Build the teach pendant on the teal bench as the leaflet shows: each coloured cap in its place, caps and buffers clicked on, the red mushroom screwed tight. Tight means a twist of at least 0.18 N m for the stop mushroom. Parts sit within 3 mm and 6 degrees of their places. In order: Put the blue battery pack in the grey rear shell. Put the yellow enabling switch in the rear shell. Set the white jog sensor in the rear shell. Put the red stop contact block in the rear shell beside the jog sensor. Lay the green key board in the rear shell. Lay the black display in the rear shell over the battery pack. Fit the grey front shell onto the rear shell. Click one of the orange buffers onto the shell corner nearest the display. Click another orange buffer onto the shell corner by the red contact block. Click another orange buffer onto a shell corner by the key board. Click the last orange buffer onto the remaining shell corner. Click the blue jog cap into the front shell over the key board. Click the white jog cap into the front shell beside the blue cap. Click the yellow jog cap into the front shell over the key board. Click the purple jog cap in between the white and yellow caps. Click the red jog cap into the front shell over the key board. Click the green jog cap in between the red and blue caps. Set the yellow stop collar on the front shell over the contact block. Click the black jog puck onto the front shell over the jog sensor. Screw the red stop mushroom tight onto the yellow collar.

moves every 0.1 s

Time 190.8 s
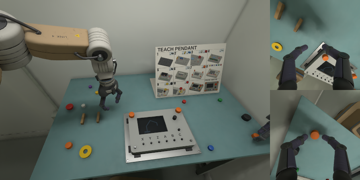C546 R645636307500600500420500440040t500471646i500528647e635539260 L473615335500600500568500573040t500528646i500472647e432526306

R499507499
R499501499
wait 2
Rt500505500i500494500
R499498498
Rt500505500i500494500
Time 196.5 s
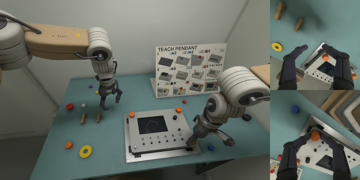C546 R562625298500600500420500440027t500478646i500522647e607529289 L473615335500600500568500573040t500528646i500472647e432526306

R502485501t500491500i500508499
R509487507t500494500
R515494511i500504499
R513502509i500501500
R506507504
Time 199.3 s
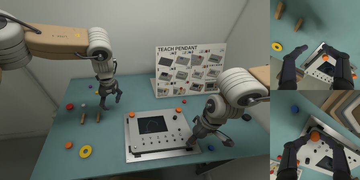C546 R562627298500600500420500440023t500480646i500519647e607529289 L473615335500600500568500573040t500528646i500472647e432526306

Rt500511496i500481493
Ri500482494
R500497499i500483494
R500495499
hold
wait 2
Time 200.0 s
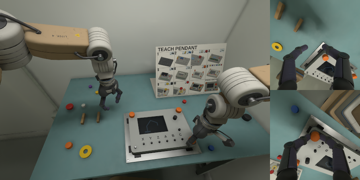C546 R562626298500600500420500440022t500480646i500519647e607529289 L473615335500600500568500573040t500528646i500472647e432526306

R499497499t500505498i500491497 L491500492
R499498499t500499500i500499500 L482502484500499500500
Rt500498500i500502500 L471504476
R499496499t500496500i500504500 L465506471500498500500e460497495
R499485499t500492500i500508499 L461506467e461495492
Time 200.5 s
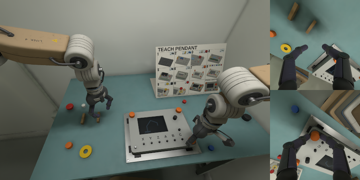C546 R562625298500600500420500440029t500477646i500523647e607529289 L461618325500600501566500575040t500528646i500472647e419525305

R500475499t500494500 L460506466499498500500e458496489
R500473499i500504500 L461506467499498500500
R500477499 L461506466499498500500
R500486499 L461506467499498500500
R500494499 L461506467499498500500
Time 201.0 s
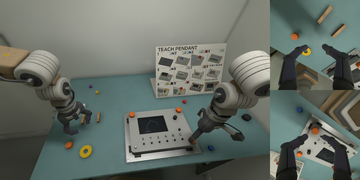C546 R562615298500600500420500440040t500472646i500528647e609522286 L441621308500600501564499577040t500528646i500472647e397526297

L463506468499498500500
L465506469
L473504476
R500499499 L482502484500499501500
L491500492
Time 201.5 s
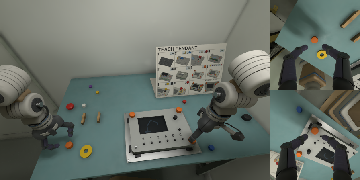C546 R562615299500600500420500440040t500472646i500528647e609522286 L427624296500600501562499578040t500528646i500472647e381530286

hold
hold
hold
hold
L501507499
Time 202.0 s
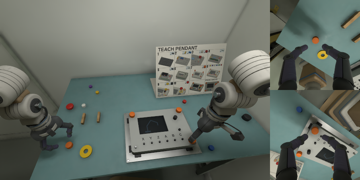C546 R562615298500600500420500440040t500472646i500528647e609522286 L426624296500600500562500579040t500528646i500472647e380530286

L501516500
L501523500
L501525500
L501521499
L501516499
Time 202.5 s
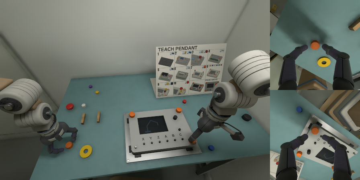C546 R562615298500600500420500440040t500472646i500528647e609522286 L427636296500600500562500579040t500528646i500472647e382537288

L500508499
hold
hold
hold
Lt500496500i500505500
hold
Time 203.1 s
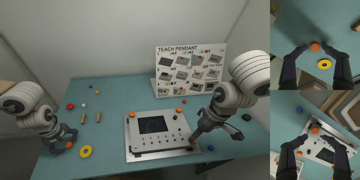C546 R562615298500600500420500440040t500472646i500528647e609522286 L426638296500600500562500578036t500526646i500474647e382539288

Lt500496500i500505500
Lt500496500i500505500
Lt500496500i500505500
Lt500496500i500505500
Lt500496500i500505500
Lt500498499i500505498
